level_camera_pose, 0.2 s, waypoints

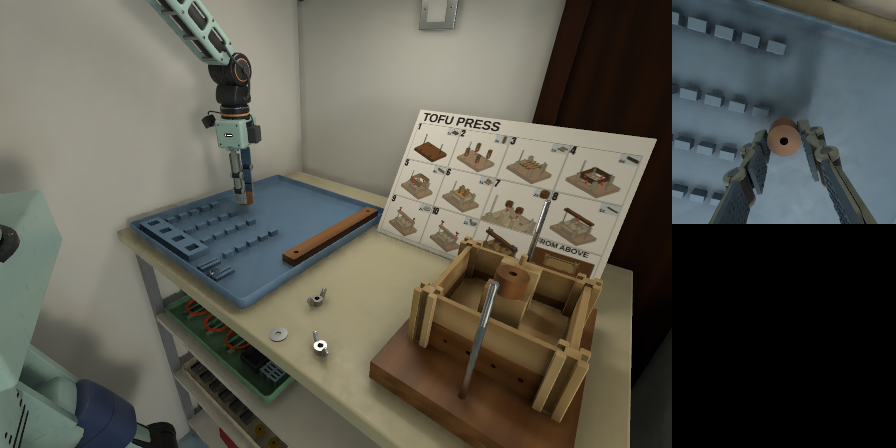R -224 318 779, 0 100 0, 15 0 99, 35. Base. Camera 382, 1 46 89, 100 -2 0
R444579445500600500515500599035 B500500500

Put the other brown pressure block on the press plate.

R444574445500600500515500599022
